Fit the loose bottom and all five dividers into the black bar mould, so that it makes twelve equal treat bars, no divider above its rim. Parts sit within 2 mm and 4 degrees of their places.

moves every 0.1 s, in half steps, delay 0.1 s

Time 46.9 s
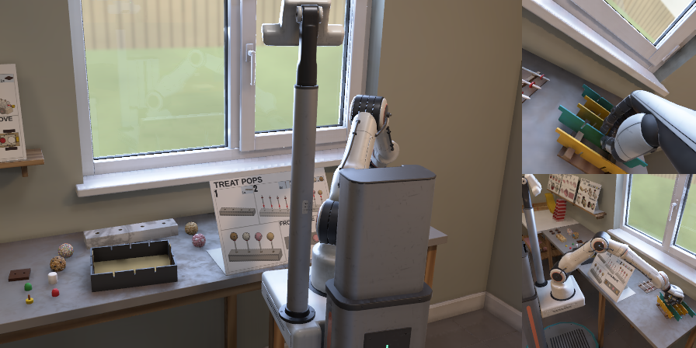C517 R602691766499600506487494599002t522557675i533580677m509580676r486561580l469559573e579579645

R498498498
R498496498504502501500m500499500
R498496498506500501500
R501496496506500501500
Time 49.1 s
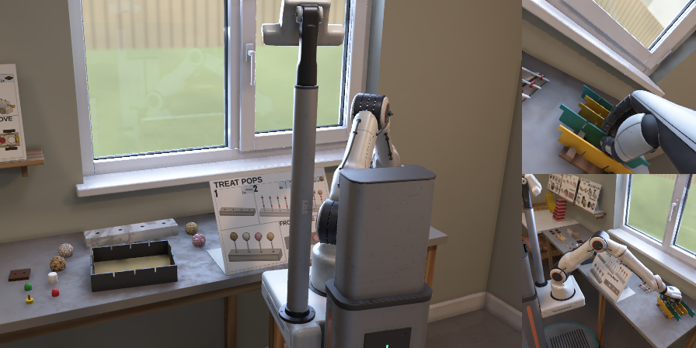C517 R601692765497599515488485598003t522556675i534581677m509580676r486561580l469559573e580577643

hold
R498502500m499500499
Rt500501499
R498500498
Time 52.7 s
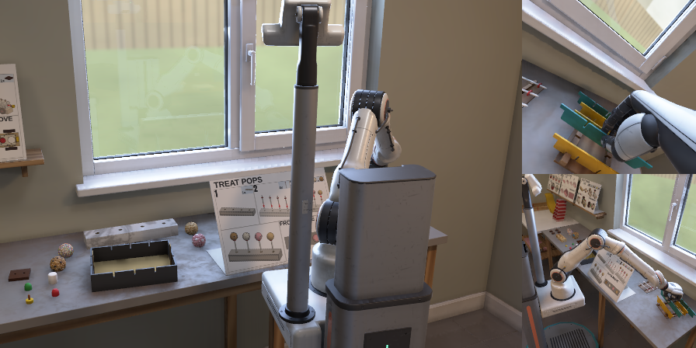C517 R602682766498599515488484598000t521559675i532574677m507574677r486561580l469560572e578574639

R498464498t503531486
R498472498
R500478498
R500488498
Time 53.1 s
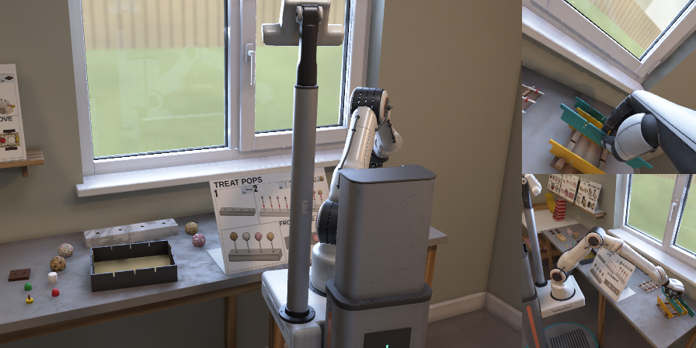C517 R602676766498599515488484598000t521559675i532574677m507574677r486561580l469560572e578572637

hold
hold
R495478493
R489454490498500500500
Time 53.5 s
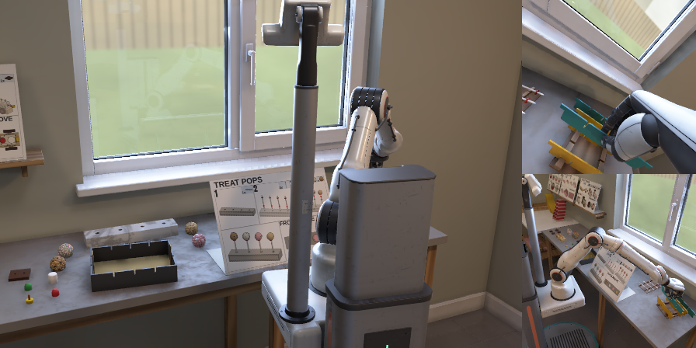C517 R601674765497599515488485598000t521559675i532574677m507574677r486561580l469560572e577571637

R484434488
R478424483498498500500
R473412478498498500500t502531486
R468406473496498499500
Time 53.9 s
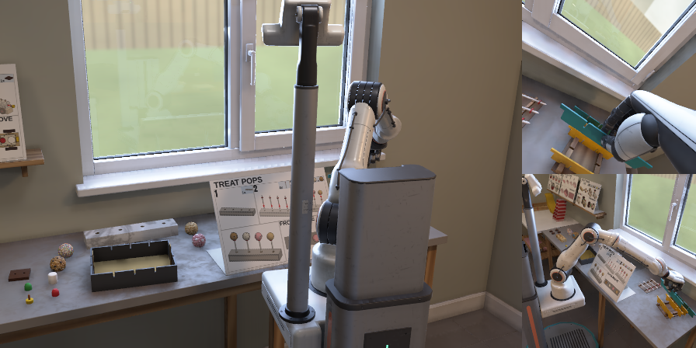C517 R596656761498599514487486598000t521559675i532574677m507574677r486561580l469560572e573565629

R456410469496498499500
R448416466496498499500
R437424461496498499500
R432432456496496499500
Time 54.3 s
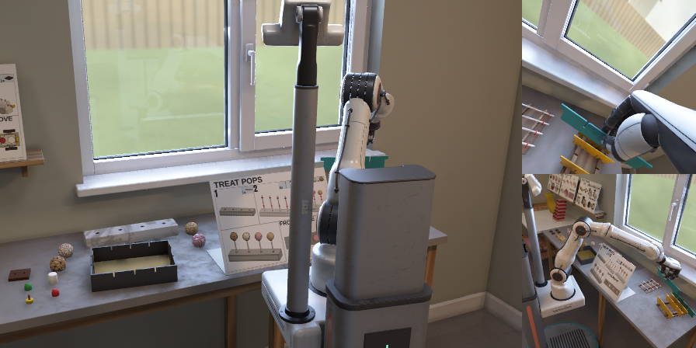C517 R586640755498599512486487598000t521559675i532574677m507574677r486561580l469560572e567558618

R426438453496496501500
R422442452496498501500
R418448452496498499500
R414452449496496499500t501530486
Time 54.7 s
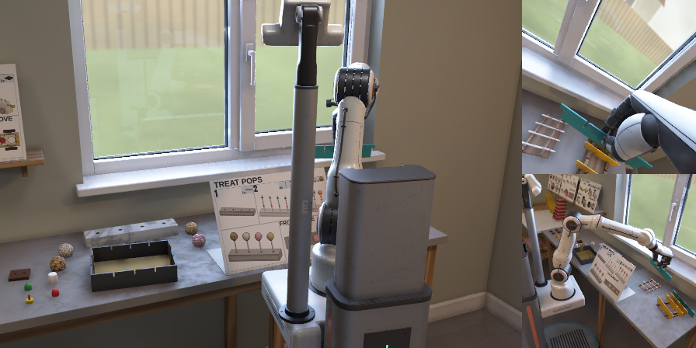C517 R570628745498599511485489598000t521559675i532574677m507574677r486561580l469560572e560554605

R416458449496496501500
R422464452496498501500
R420472450496498501500
R419478446
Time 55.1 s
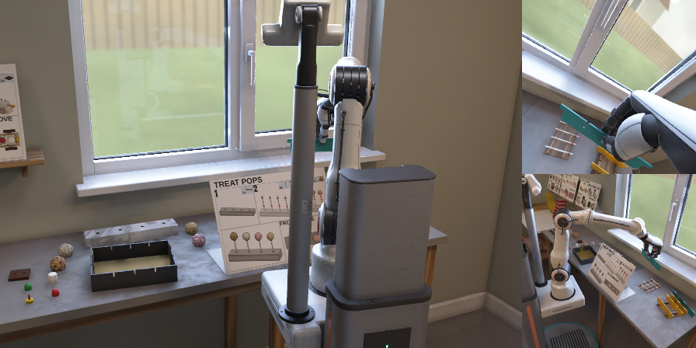C517 R550620733498600509483491598000t521559675i532573677m507574677r486561580l469560572e557552593

R415486445498496500500
R415492447
R412498451498498502500
R412498455498498502500
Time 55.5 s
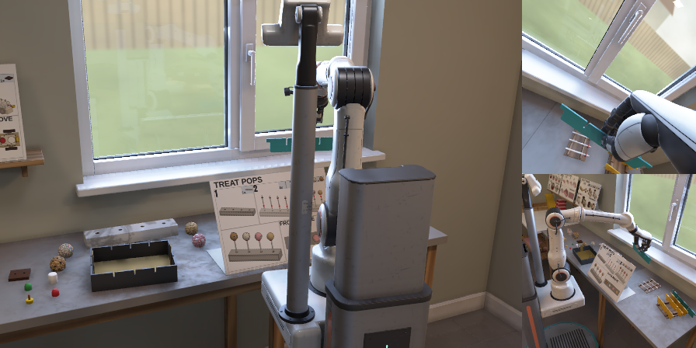C517 R533619723498600509482491598000t521559675i532573677m507574677r486561580l469560572e556551582

R410498455498496502500
R408498450
R413498447
R413498445500498502500
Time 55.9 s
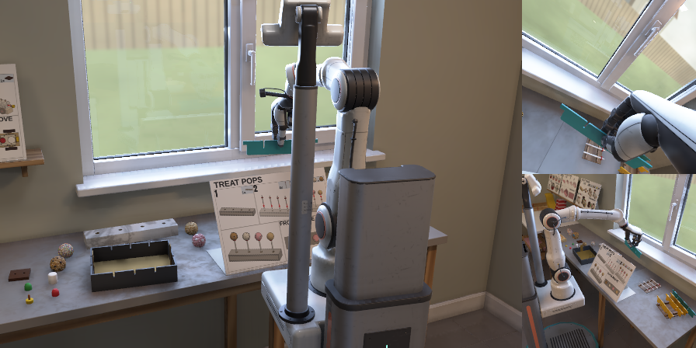C517 R513618712498600509481491598000t521559675i532573677m507574677r486561580l469560572e559551577

R413498445498496502500
R411496447498496502500
R412498451
R414500451t500530487i497481491
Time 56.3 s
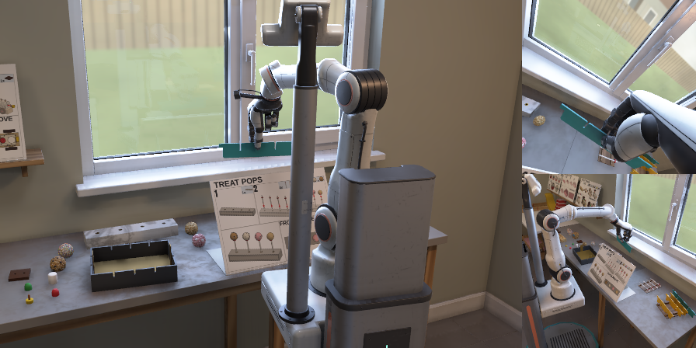C517 R493618700498600509479491597000t521559675i532573677m507574677r486561580l469560572e562552576

R416498453498496502500
R416494453
R416494455t501531486i493485493
R412498453
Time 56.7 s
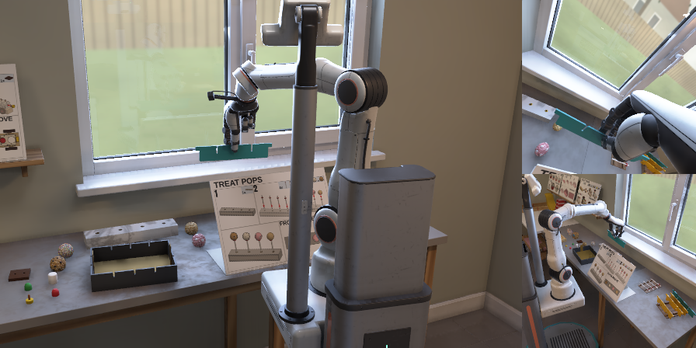C517 R472617689498600509478491597000t519558675i534571677m507574677r486561580l469560572e561551580

R412502453500496502500
R414508451
R418512450
R419516448500498502500
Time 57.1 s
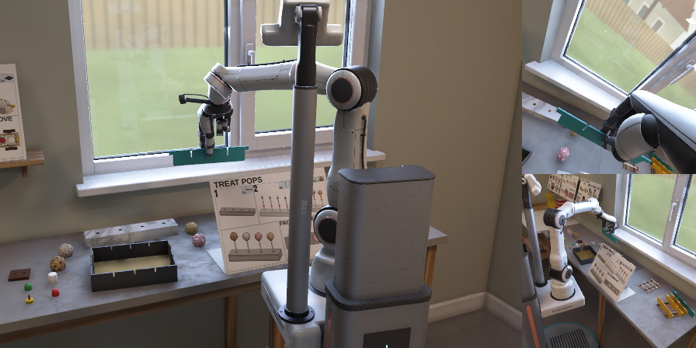C517 R454619679498600509477491597000t519558675i533572677m507574677r486561580l469560572e555551585

R417520446502496502500
R413524443
R417526446
R421528448502498502500
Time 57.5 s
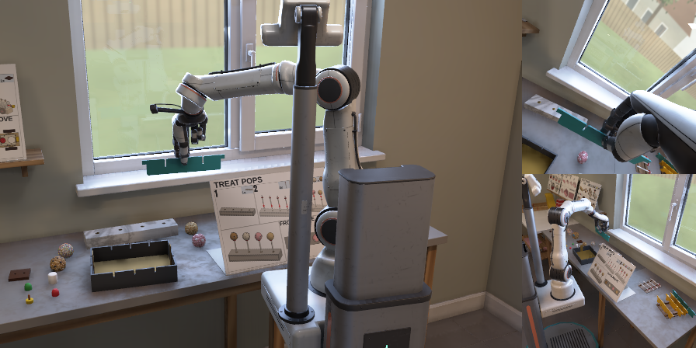C517 R433625666498599511475489596000t519558675i533572677m507574677r486561580l469560572e545552589

R428528451502496502500
R430532452
R430542452498496502500
R432554452498496502500t504531486i496483492m500483490
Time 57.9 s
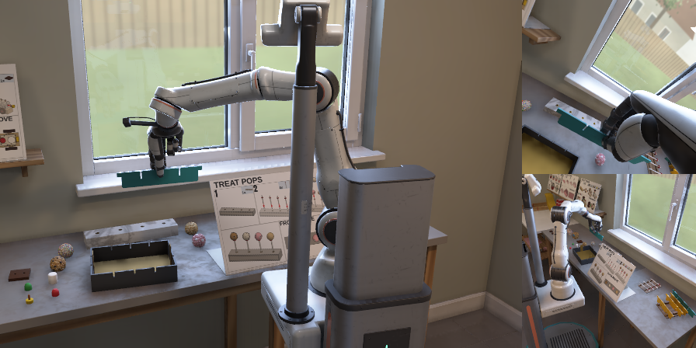C517 R417634655497599511473489596000t519558675i533572677m507574677r486561580l469560572e533554591

R438566455497496504500
R445574460497496504500
R455582465496496501500
R462586470496496501500
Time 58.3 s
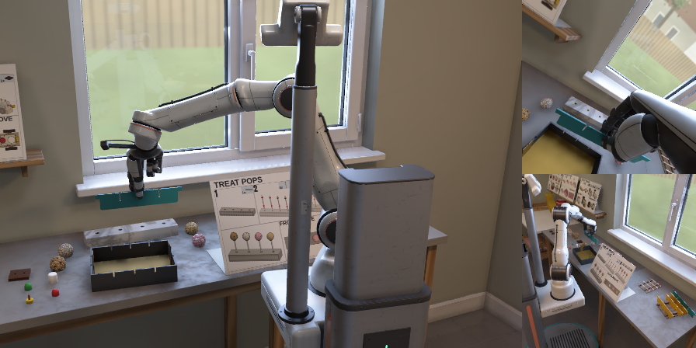C517 R406648647497600509471490595000t519558675i534571677m511574677r486561580l469560572e520559592

R473590480
R483590490
R494584497
R500570500
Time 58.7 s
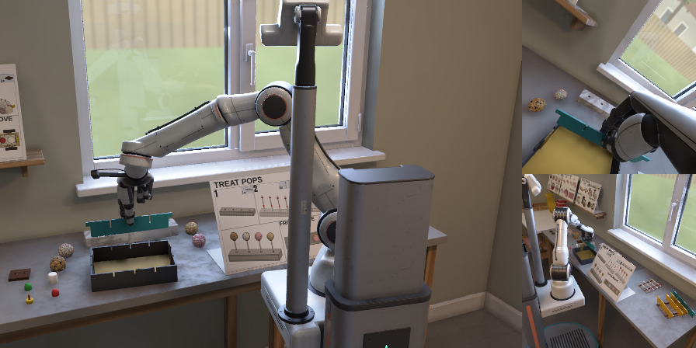C517 R401668644496600508470491595000t519558675i534571677m511574677r486561580l469560572e511564592

R504554501t505531486i495484493
R506538501
R504518501
hold
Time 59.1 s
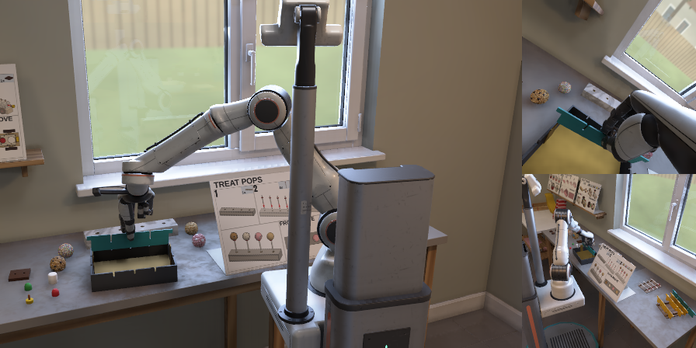C517 R401677644495600508470491595000t519558675i532571677m511574677r486561580l469560572e508566593

hold
hold
R502496502500502500500t506529487i497486493m496485491
R500494502502506498500t505524491i498488495m496487493
R497494504502512498500t505520492i498490495m497489493
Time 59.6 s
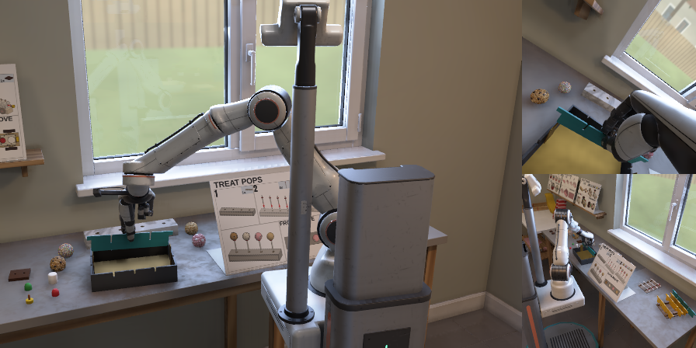C517 R401677645495600508472491595000t519558675i533571677m510574677r486561580l469560572e508566593

R497496506504514499500t505517493i498492496
R497500504505512495500t505516495i498493497m499489494
R498504498505508493500t505514495m498490495
R499508496503504490500i498493497m498491495
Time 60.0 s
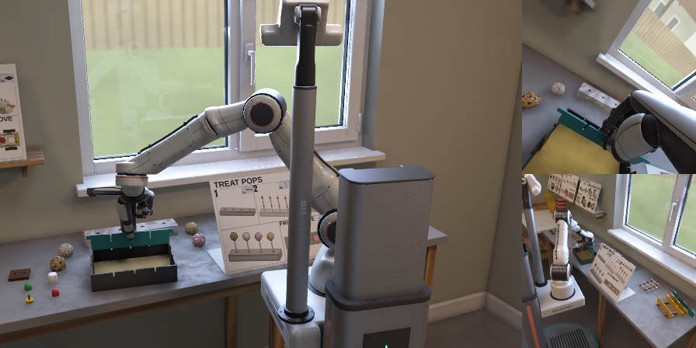C517 R400677645499599511480489597000t520557675i533572677m509574676r486561580l469560572e503569593

R498512498503502492500t504513496m499492496
R500510500503500494500
R502506500i498493497
hold
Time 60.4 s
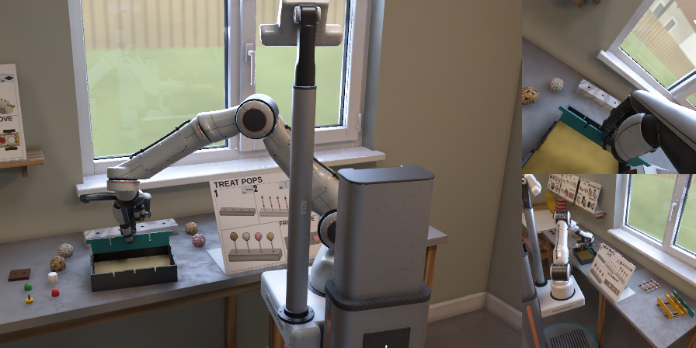C517 R400679645504599513481488597000t520557676i533573677m509574677r486561580l469560572e500571592

Rt504512496
hold
Rm499493496
hold
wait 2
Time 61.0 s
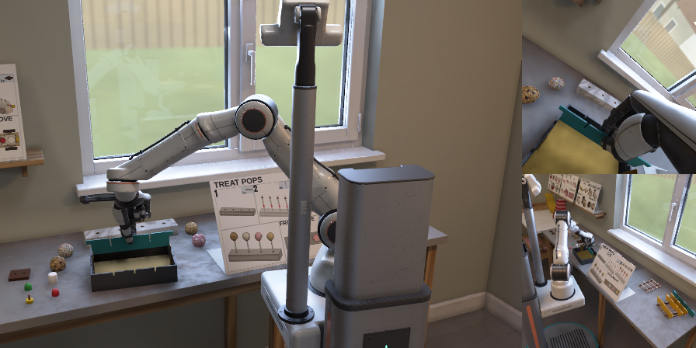C517 R400680645504599513481488597000t520557676i533573677m508574676r486561580l469560572e500571592

hold
R506498503
hold
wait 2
R502498500498498500500
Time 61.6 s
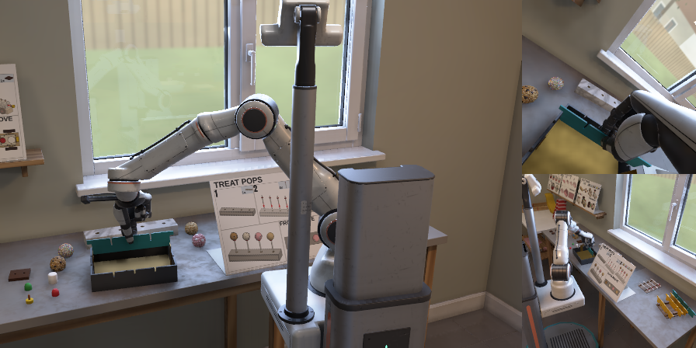C517 R400680646504599513480488597000t520557676i533573677m508574676r486561580l469560572e500571593

R504500503496494501500
R505500505495490505500
R506498503493490507500
R504500501495492505500
